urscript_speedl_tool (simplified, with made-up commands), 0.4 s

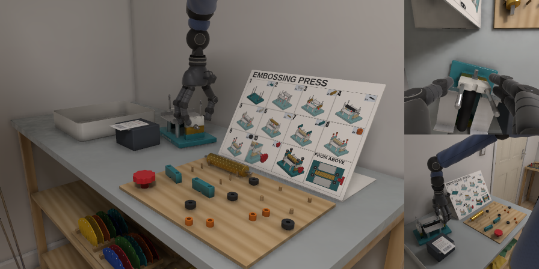R -17 290 1149, -1 100 -1, -78 -1 -62, 81, tips 0 -51 176, 15 46 177, -15 59 178. Base. Camera 389, 0 29 96, 100 0 0

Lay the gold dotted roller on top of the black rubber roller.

speedl(in_tool([0.000, 0.001, -0.070, 0.00, 0.00, 0.00]), a=5)
rq_move(121)
set_thumb([0.000, 0.000, 0.000])
set_index([0.000, 0.000, 0.000])
set_middle([0.000, -0.017, 0.001])
set_base([0.000, 0.000, 0.000])
